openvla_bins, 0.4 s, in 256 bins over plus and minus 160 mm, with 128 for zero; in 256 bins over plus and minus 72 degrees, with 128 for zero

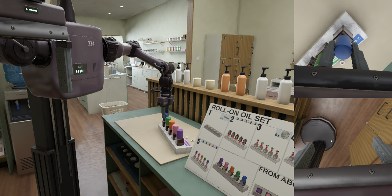R -166 -9 272, 1 97 23, -43 21 -88, 110. L 112 106 1156, 1 97 23, 63 -18 76, 29. Base. Camera 478, -1 -97 -23

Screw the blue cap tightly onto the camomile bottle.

128 128 128 128 128 128 255 128 128 128 128 207 146 45 128 128 128
